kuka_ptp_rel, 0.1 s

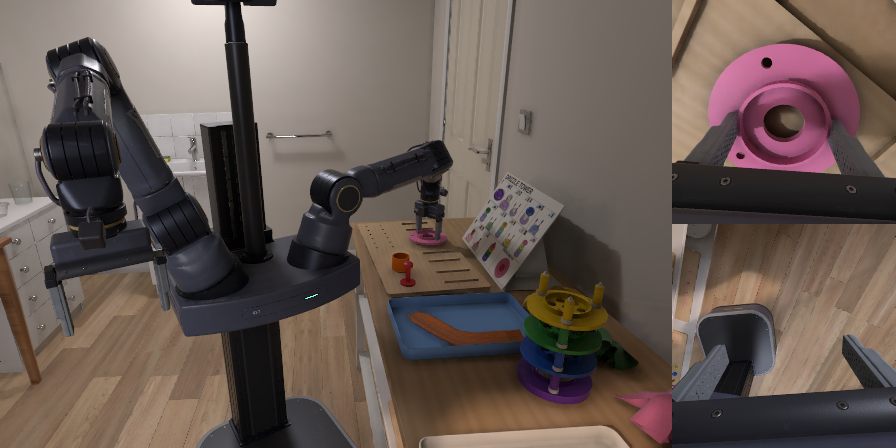R joints 3 9 -8 95 -19 73 -5, 410 -343 1099, 0 0 -100, 0 -100 0, 110. L joints 92 62 -55 56 62 67 -43, -166 725 802, 0 0 -100, 99 12 0, 84. Torso joints 548. Base. Camera 1019 -336 1410, -82 46 -34, 50 87 -3

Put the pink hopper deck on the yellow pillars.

L: PTP_REL {A1 -0.38, A2 -2.16, A3 -0.54, A4 0.77, A5 -1.19, A6 1.39, A7 0.06}
L: GRIP(73.7)
